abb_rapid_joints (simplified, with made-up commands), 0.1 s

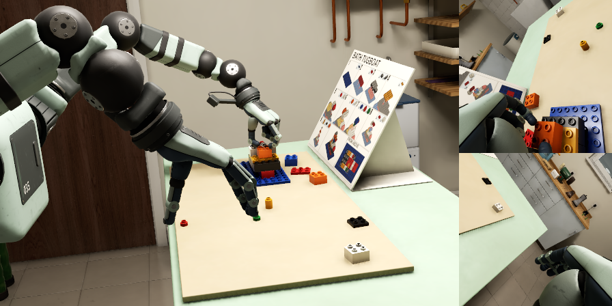R joints 158 69 53 103 77 -15 -68, 463 -371 213, 0 0 -100, 98 21 0, 81, tips 13 -10 103, 18 89 104, 3 89 105, -11 90 102. L joints 135 32 -11 74 -29 -39 -48, 580 364 86, -2 -4 -100, -78 62 0, 16, tips 14 -19 91, 14 -58 92, 6 -37 52, -8 -37 48. Torso joints 602. Base. Camera 496 -1109 490, 0 96 -27, 100 -2 -8
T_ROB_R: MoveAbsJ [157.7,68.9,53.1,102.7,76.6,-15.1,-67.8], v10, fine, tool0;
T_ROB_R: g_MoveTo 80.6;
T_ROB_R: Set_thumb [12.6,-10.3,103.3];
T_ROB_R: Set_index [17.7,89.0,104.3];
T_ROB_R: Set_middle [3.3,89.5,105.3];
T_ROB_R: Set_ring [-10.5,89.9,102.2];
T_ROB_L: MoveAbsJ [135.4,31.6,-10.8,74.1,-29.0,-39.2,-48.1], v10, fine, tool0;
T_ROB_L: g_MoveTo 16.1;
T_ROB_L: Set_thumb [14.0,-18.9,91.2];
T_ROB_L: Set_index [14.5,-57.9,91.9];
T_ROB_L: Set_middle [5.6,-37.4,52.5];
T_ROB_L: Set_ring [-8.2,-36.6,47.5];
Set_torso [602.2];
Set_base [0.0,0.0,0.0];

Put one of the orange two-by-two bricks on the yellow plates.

T_ROB_R: MoveAbsJ [157.5,68.8,53.1,102.6,76.5,-15.1,-67.8], v10, fine, tool0;
T_ROB_L: MoveAbsJ [134.4,31.6,-10.4,73.8,-29.0,-38.7,-48.2], v40, fine, tool0;
T_ROB_L: g_MoveTo 1.1;
T_ROB_L: Set_thumb [15.1,-30.9,87.1];
T_ROB_L: Set_index [16.3,-46.1,87.1];
T_ROB_L: Set_middle [5.5,-37.4,52.4];
